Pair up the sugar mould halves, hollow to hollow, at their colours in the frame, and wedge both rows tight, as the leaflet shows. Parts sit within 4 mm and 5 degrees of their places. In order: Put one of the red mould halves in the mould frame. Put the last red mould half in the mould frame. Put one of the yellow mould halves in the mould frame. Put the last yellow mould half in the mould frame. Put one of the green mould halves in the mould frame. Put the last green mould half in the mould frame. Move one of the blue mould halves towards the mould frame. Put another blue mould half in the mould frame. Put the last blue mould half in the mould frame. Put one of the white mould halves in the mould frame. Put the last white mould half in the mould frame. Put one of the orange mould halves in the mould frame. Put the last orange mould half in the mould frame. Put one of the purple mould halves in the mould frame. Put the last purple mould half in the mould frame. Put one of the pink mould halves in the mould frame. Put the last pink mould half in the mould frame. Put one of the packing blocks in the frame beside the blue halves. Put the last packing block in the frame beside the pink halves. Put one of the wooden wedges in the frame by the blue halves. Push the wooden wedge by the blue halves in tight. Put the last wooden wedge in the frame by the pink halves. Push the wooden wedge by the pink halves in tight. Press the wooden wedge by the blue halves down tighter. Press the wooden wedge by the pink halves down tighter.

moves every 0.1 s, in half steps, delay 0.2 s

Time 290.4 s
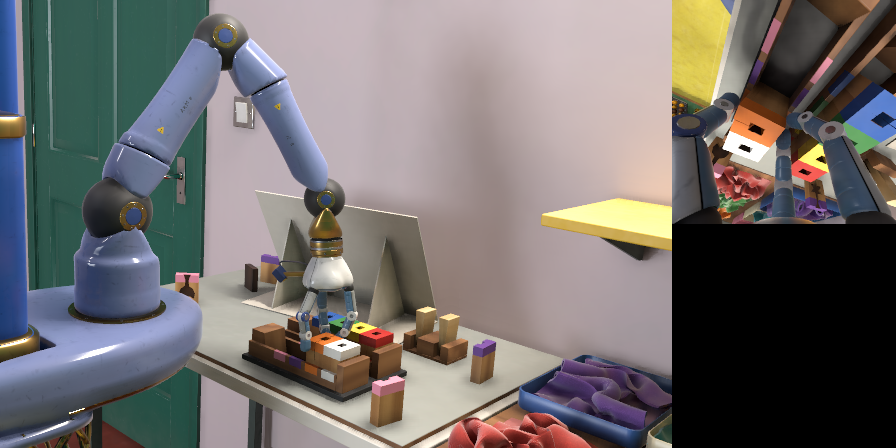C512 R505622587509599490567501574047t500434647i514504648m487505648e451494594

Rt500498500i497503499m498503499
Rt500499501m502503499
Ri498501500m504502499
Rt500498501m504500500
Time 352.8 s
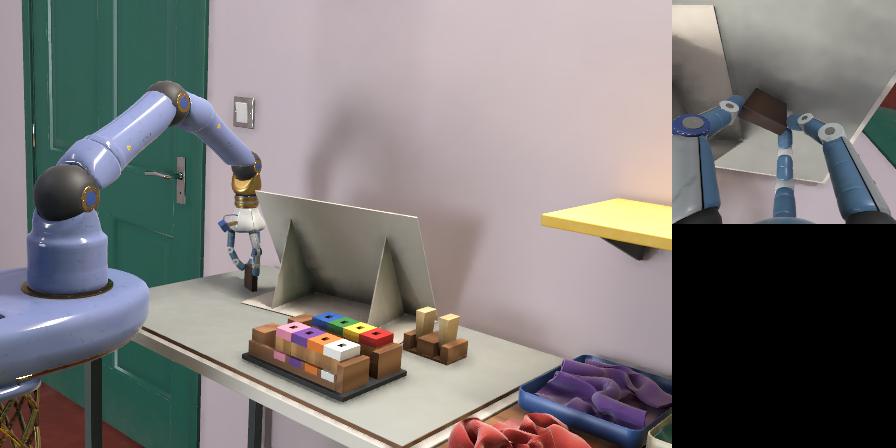C512 R451627724504600500452502588037t500444648i510507648m491508648e413526662

Rt500514499i496492497m504490496
Ri496490496
hold
hold
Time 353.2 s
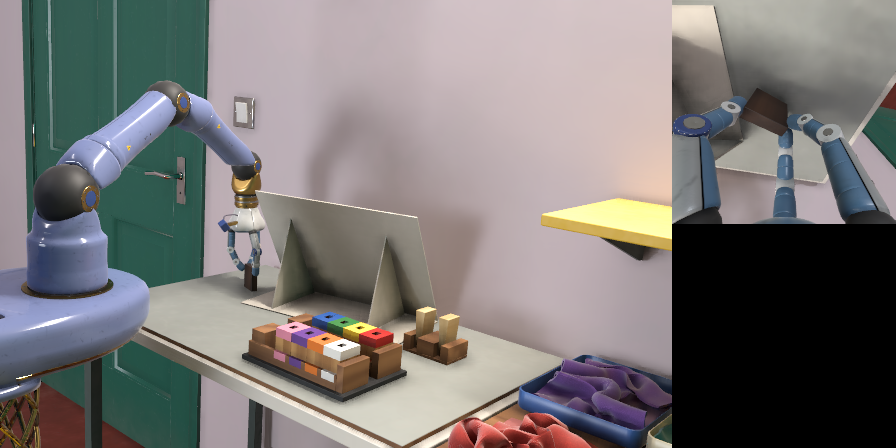C512 R451627724504600500452502588036t500445648i509507649m491507648e413526662

R498496502
R496484504i497500498m504493497
R486478505i498503500
R474476505t500511500i499504501m506490496
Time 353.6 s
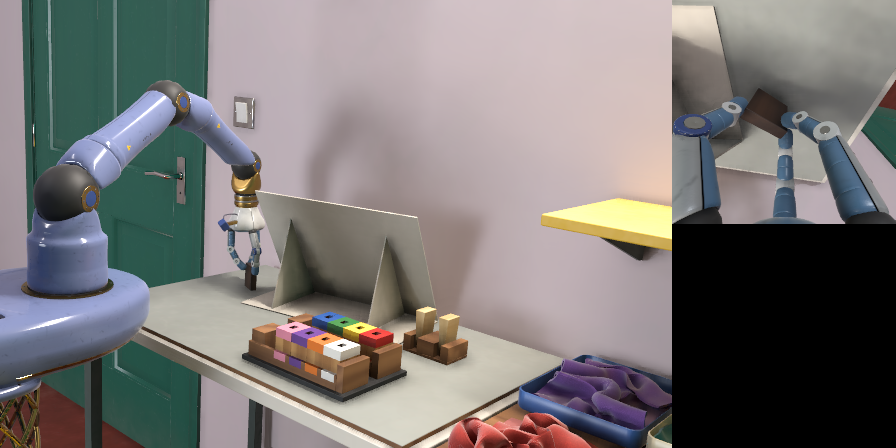C512 R451625725504600500452502588035t500447648i509500647m489509649e413525662

R460474500t500509499i499503500
R450472493500502500500i498503500m507488495
R439472473500508500500i499503500m506491496
R431474450500512500500
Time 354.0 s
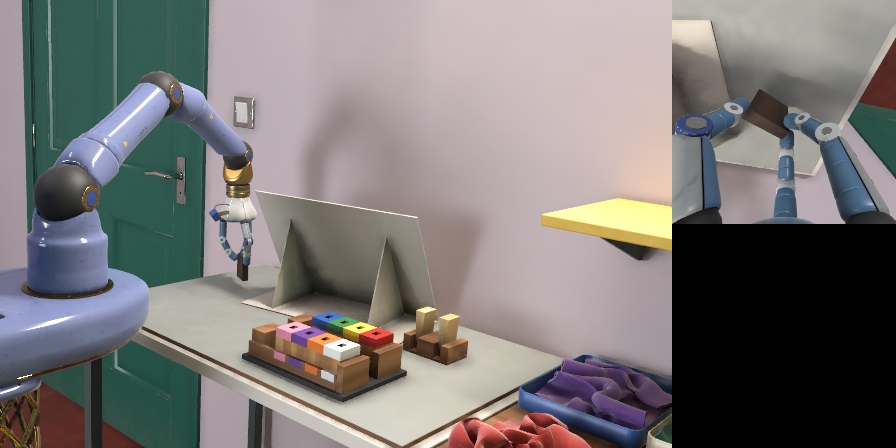C512 R443619725504600501453501588035t500448648i509504648m489511649e407519660

R428474434500514502500
R432474428500516502500
R444474419500520502500
R461474412498524502500
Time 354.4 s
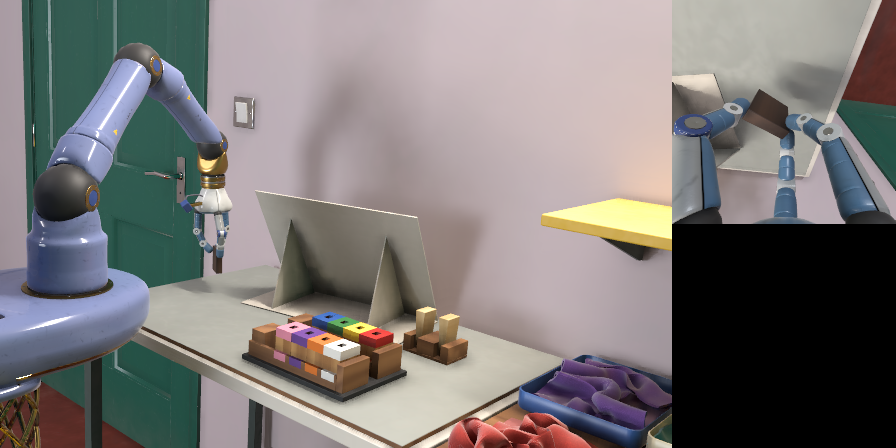C512 R428613712504600501462500593036t500449648i509506648m490511649e398504650

R491478405498526502500
R519484407498528502500
R547492410498530502500
R565496415498530502500
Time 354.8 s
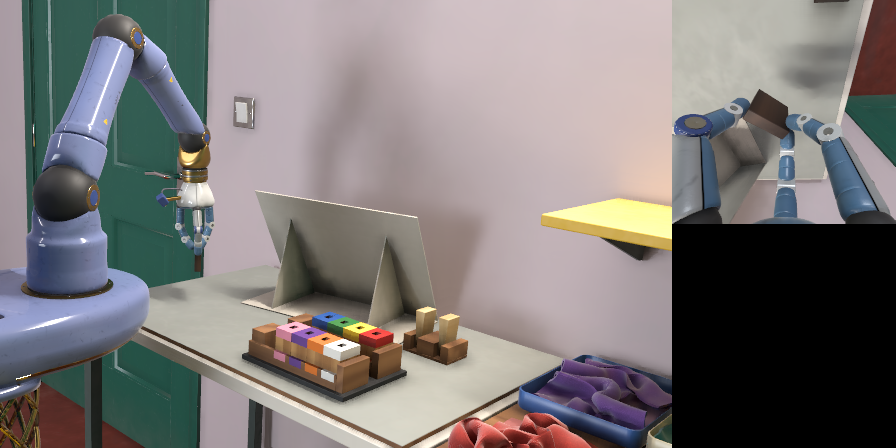C512 R426607692503600501480499598036t500449648i509506648m490511649e394493636

R574502424498528500500e517492477
R574504428498526500500
R574502430496526500500
R576498430498526500500
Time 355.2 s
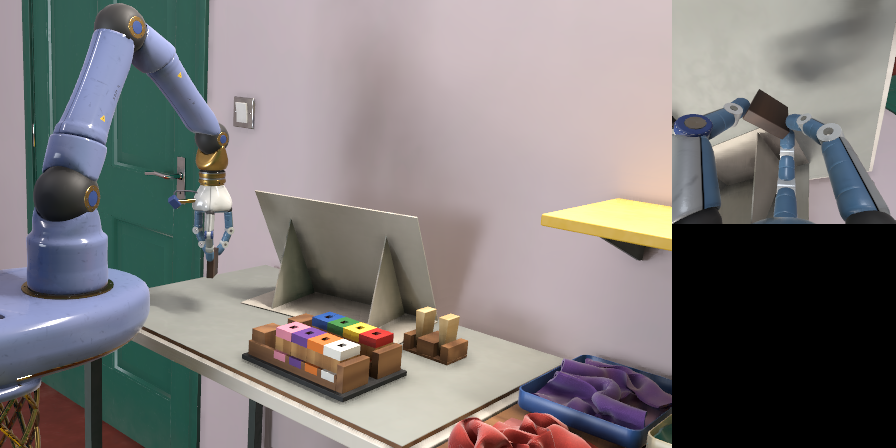C512 R440607676503600500501500600036t500449648i509506648m490511649e399490630

R576498430498526500500
R576500430498526498500
R578502430498526498500
R576504432498526498500
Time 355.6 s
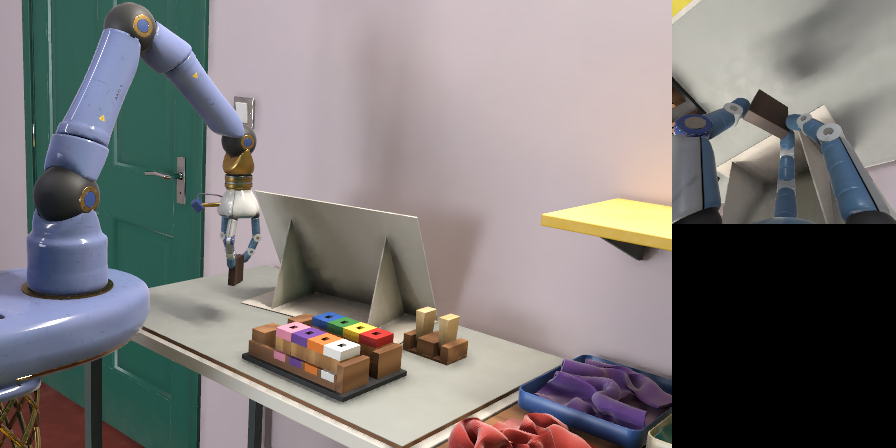C512 R457606661503600499520501598036t500449648i509506648m490511649e405490626

R576500434498526498500
R576496434500526498500
R574496432500524498500e532512498
R572498432498524500500
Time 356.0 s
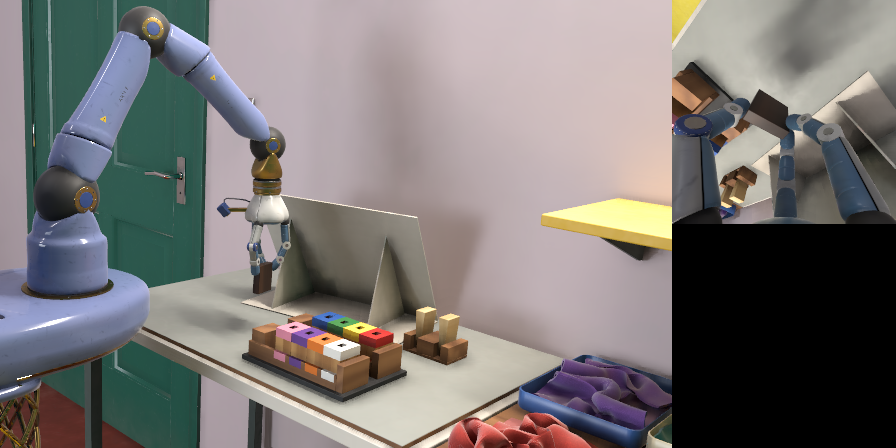C512 R474605646503600498539501592036t500449648i509506648m490511649e412492624

R572498430498526500500
R574500426500526498500
R574506428500526496500
R570514436498524498500
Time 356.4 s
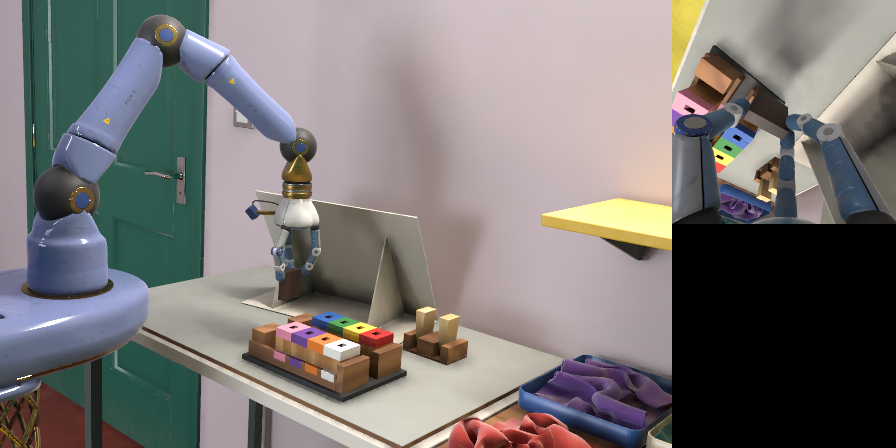C512 R490604631502600497556501583036t500449648i509506648m490511649e422496623

R552528457498516498500
R529542476500508498500
R508542492500504498500
R500536502
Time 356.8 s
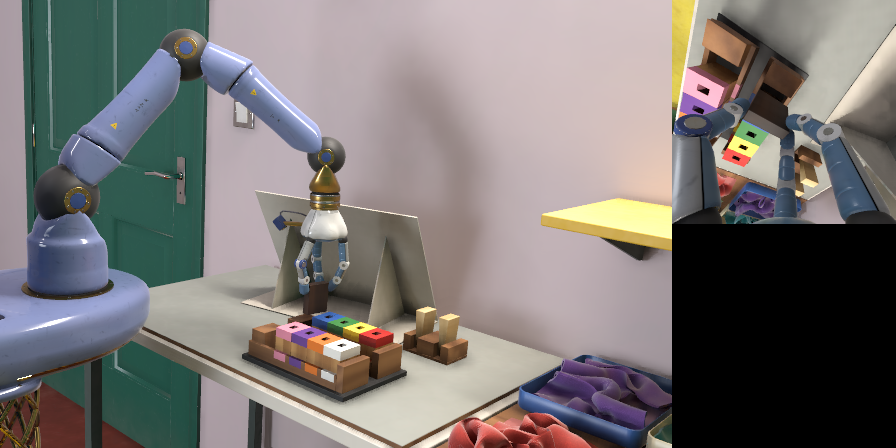C512 R501610621503600496566501575036t500449648i509506648m490511649e431502623

R498524504
hold
hold
hold
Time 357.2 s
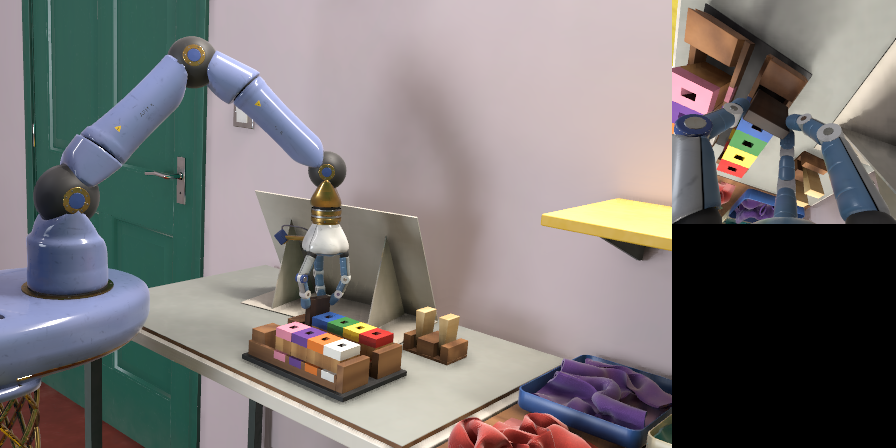C512 R501614621503600496566501575036t500449648i509506648m490511649e433504624

R498504500502496498500
R494504500502492498500
R492506500502490498500
R492508500504492498500
R496510500
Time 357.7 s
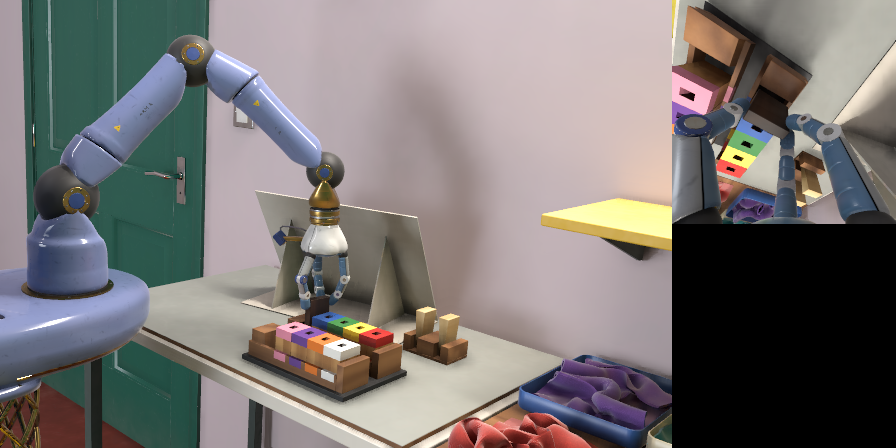C512 R501614621504600497563499577036t500449648i509506648m490511649e432502623

R500510498500498500500
R502510500
R500506500
hold
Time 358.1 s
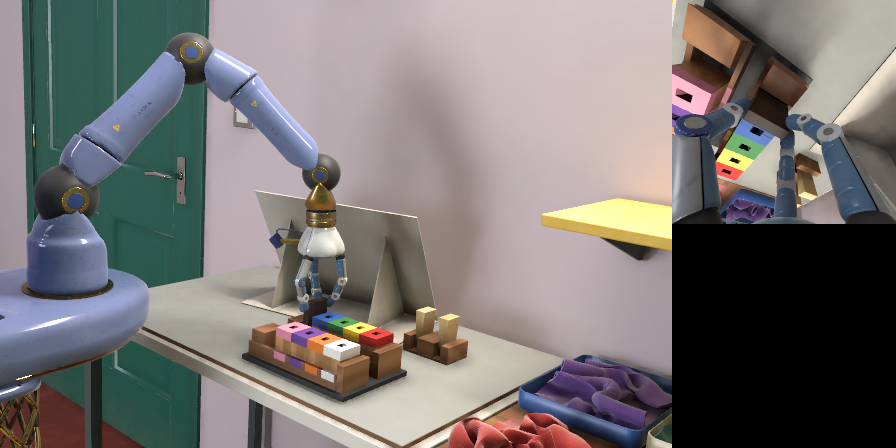C512 R500615621505600499561498579036t500449648i509506648m490511649e433502622

hold
R500506498
R500508498502500502500
R500508498
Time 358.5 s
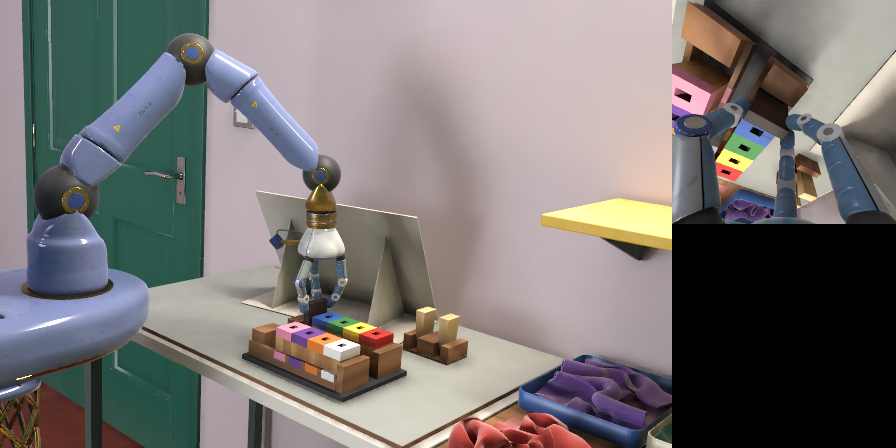C512 R500615621505600499561498579036t500449648i509506648m490511649e433502622

R500508498
R500512500
R502514500
hold
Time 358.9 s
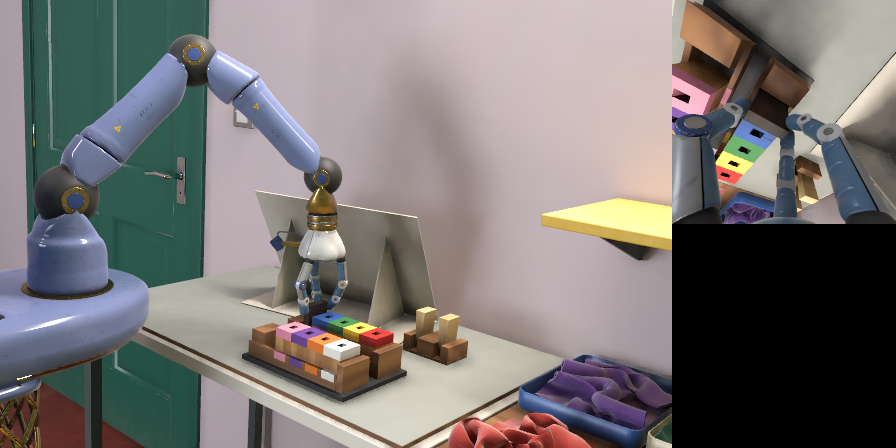C512 R500617621504600500561498579036t500449648i509506648m490511649e434503622

hold
hold
R498510500500500498500
R498516502498500498500
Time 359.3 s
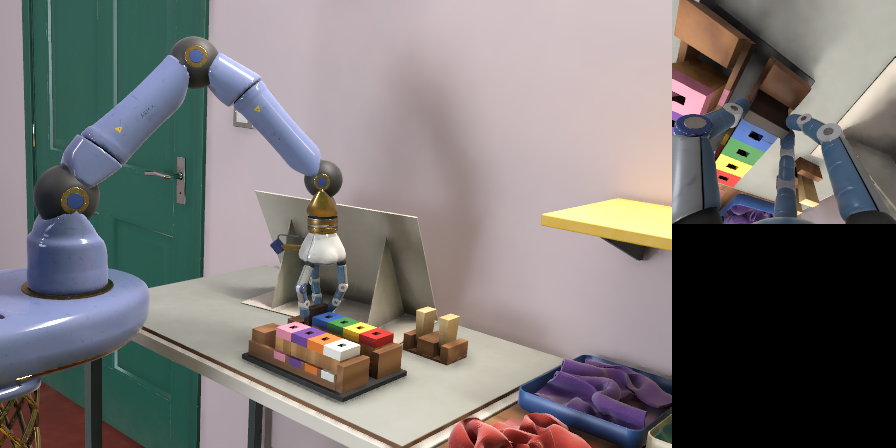C512 R500618621504600500561498579036t500449648i509506648m490511649e435504622

R498520502
R498520500
R500518496
R504514496
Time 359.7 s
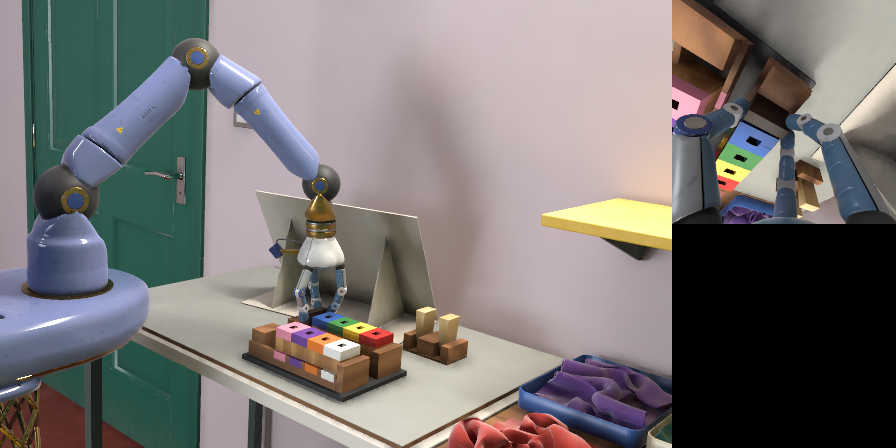C512 R500621621505600499561498579036t500449648i509506648m490511649e435505622

R504510496
R502508496t500509499
R500508498t500510499i499499499
R500510500t500511499
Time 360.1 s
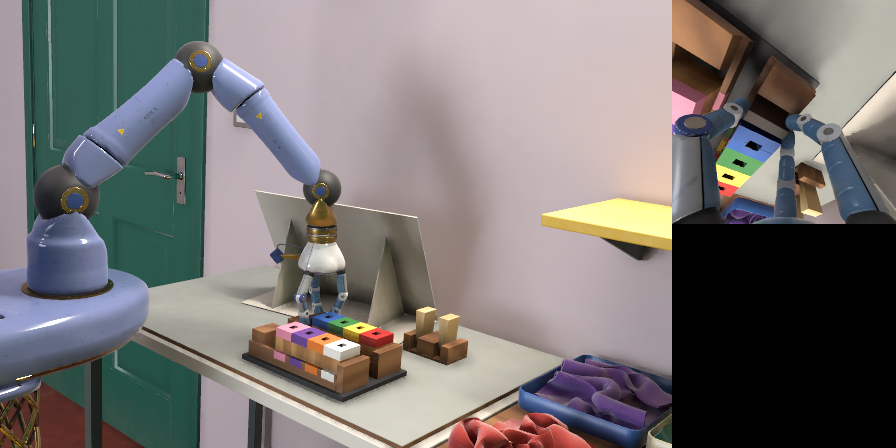C512 R501622620505600499561498579035t500449648i509506648m490511649e437506622

hold
Rm504492497
Ri499499499
hold
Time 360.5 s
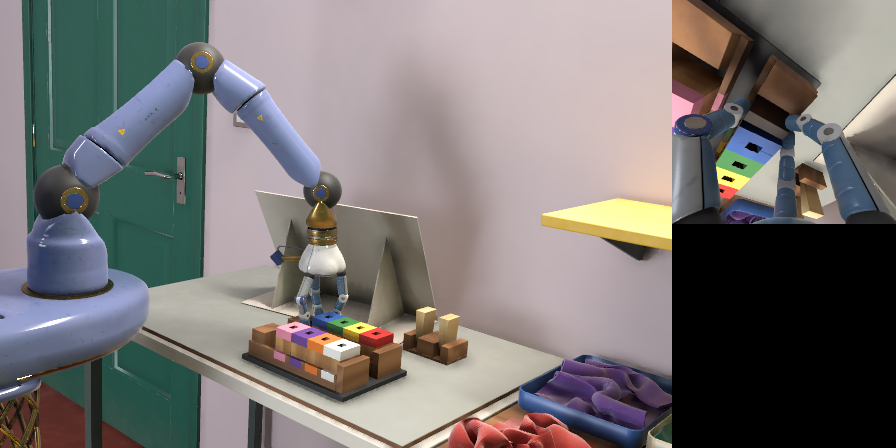C512 R501623620505600499561498579035t500450647i508506647m490512649e437506622

Rt500489499i504502500m493496500
Ri503502500
Rt500489499m493496500
Rt500492499i505503501m493496499
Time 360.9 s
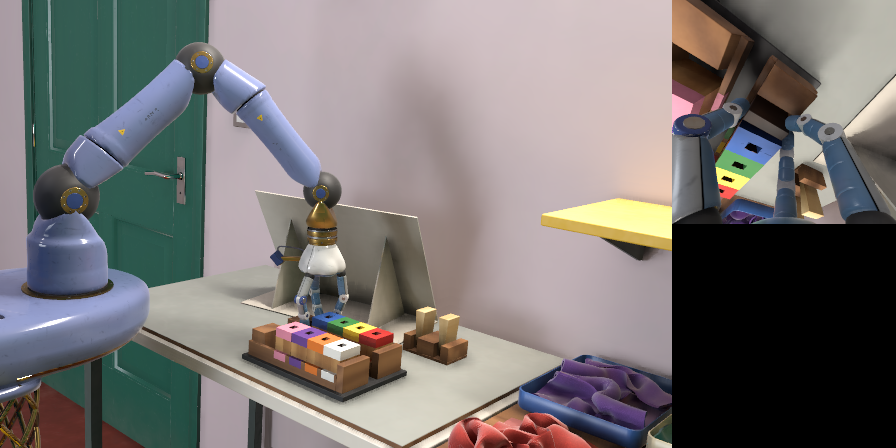C512 R501623620505600499561498579043t500441647i508506646m484510649e437506622

Rt500496500i506503502m494497499
Ri508504503m494498499
Rt500501501i508503503m496500499
Rm500501499
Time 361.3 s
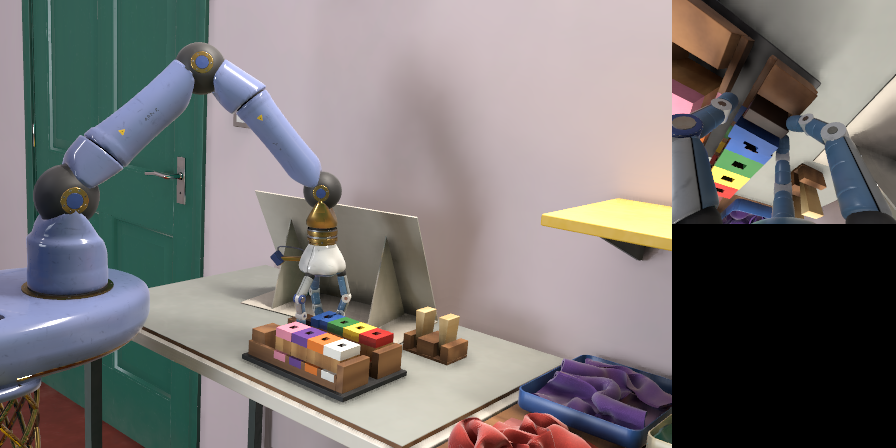C512 R501623620505600499561498580051t500435646i509507645m478510649e437506622

Ri508502503m505501498
Ri507501503m507500498
Ri507500503
hold
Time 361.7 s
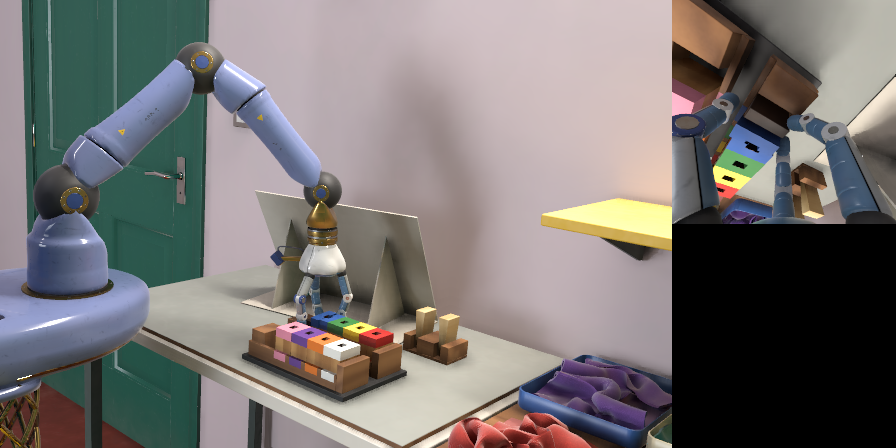C512 R501623620505600499561498579049t500437647i510507646m482511647e437506622

Ri507499503m503500499
Rm503500499
R500504504i508500503m503500499
R504504508i510501503m503500498
